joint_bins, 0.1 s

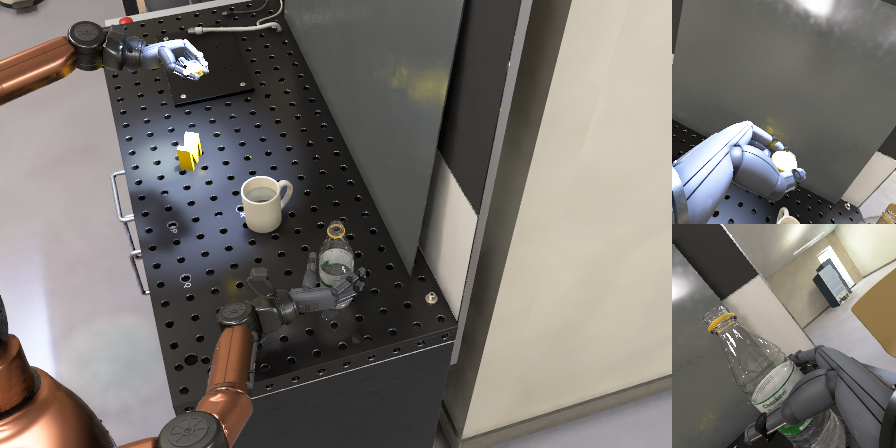R joints 6 82 50 84 -2 -64 21, 675 138 99, 67 74 0, 74 -67 0, 81, tips 13 -10 103, 18 89 104, 3 90 105, -11 90 102. L joints 89 27 68 73 30 43 0, 518 480 334, 55 -78 -29, -82 -57 0, 8, tips 15 -22 103, 15 -46 104, 5 -39 51, -8 -37 46. Torso joints 20. Camera 398 -735 1260, 20 63 -75, 95 -31 0

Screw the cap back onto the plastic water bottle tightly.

126 129 128 124 129 129 128 255 128 128 128 128 128 128 128 128 128 128 128 128 128 128 128 128 128 128 128 1 128 128 128 128 128 128 128 128 128 128 128 128 128
